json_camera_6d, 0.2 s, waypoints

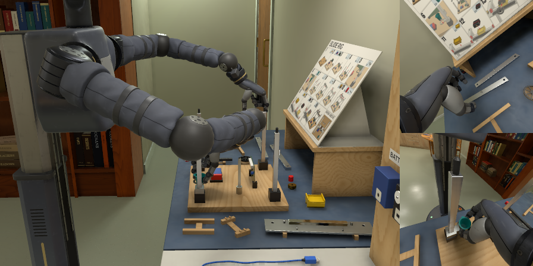R 3 126 1128, -30 95 1, -73 -24 64, 12, tips 15 28 125, 16 67 126, 6 44 66, -10 41 59, -21 41 54. L 216 -79 1509, 3 95 30, -100 2 2, 35, tips 15 -12 124, 15 -81 125, 7 -44 74, -10 -40 66, -21 -39 60. Base. Camera 1362, -2 -95 -30
{"right": {"position": [0.003, 0.126, 1.128], "rotation": [-0.616, -0.180, -0.767, -0.730, -0.237, 0.641], "gripper": 0.012, "thumb": [0.015, 0.028, 0.125], "index": [0.016, 0.067, 0.126], "middle": [0.006, 0.044, 0.066], "ring": [-0.010, 0.041, 0.059], "little": [-0.021, 0.041, 0.054]}, "left": {"position": [0.216, -0.079, 1.509], "rotation": [-0.008, 0.302, -0.953, -1.000, 0.021, 0.016], "gripper": 0.035, "thumb": [0.015, -0.012, 0.124], "index": [0.015, -0.081, 0.125], "middle": [0.007, -0.044, 0.074], "ring": [-0.010, -0.040, 0.066], "little": [-0.021, -0.039, 0.060]}, "base": [0.000, 0.000, 0.000]}

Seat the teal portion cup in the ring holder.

{"right": {"position": [0.003, 0.126, 1.128], "rotation": [-0.616, -0.180, -0.767, -0.730, -0.237, 0.641], "gripper": 0.016, "thumb": [0.015, 0.025, 0.125], "index": [0.015, 0.068, 0.126], "middle": [0.006, 0.044, 0.067], "ring": [-0.010, 0.041, 0.060], "little": [-0.021, 0.040, 0.054]}, "left": {"position": [0.216, -0.079, 1.509], "rotation": [-0.008, 0.302, -0.953, -1.000, 0.021, 0.015], "gripper": 0.034, "thumb": [0.015, -0.012, 0.124], "index": [0.015, -0.081, 0.125], "middle": [0.007, -0.044, 0.074], "ring": [-0.010, -0.040, 0.066], "little": [-0.021, -0.039, 0.060]}, "base": [0.000, 0.000, 0.000]}
